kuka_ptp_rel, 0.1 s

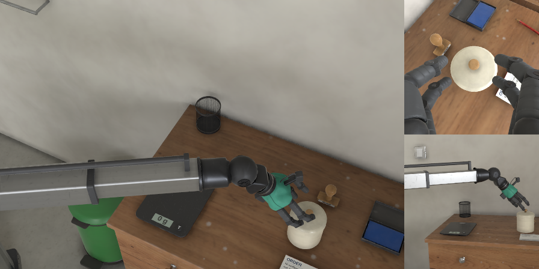R joints -77 225 225 0 -48 90, 299 1066 154, 15 66 -74, 97 -22 0, 65, tips 18 -41 147, 18 40 147, -18 40 147, -18 -40 147. Torso joints 806. Camera 968 603 1438, -60 17 -78, 30 95 -2

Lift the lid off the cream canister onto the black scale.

PTP_REL {A1 0.05, A2 3.9, A3 3.9, A4 0.06, A5 -0.73, A6 -0.07}
GRIP(63.8)
SET_thumb({thumb_x 0.0, thumb_y 2.1, thumb_z 0.0})
SET_index({index_x 0.0, index_y -2.2, index_z 0.0})
SET_middle({middle_x 0.0, middle_y -2.2, middle_z 0.0})
SET_ring({ring_x 0.0, ring_y 2.2, ring_z 0.0})
SET_torso({t1 -0.9})
